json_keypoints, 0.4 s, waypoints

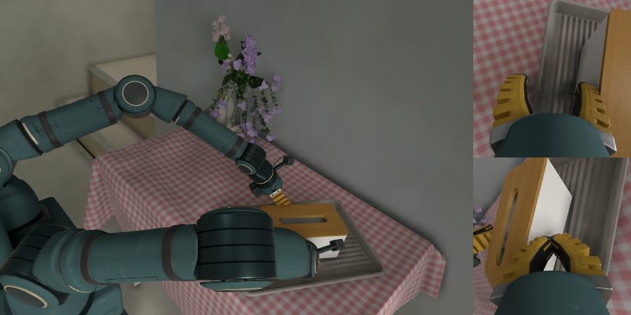R 598 -385 74, 73 24 -63, -13 -87 -48, 0. L 700 -208 80, 53 -31 -79, -49 -87 2, 67. Camera -12 -640 779, 61 55 -57, 72 -69 11
{"right": {"points": [510.2, -414.0, 149.8, 599.5, -375.9, 78.5, 596.9, -393.3, 68.8]}, "left": {"points": [636.4, -170.0, 174.3, 678.3, -245.2, 80.2, 721.0, -170.0, 78.8]}}

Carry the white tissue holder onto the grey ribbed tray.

{"right": {"points": [479.7, -420.2, 189.1, 568.8, -380.8, 118.4, 566.4, -398.5, 108.5]}, "left": {"points": [626.6, -140.0, 211.7, 667.1, -217.0, 117.5, 712.1, -138.9, 116.2]}}
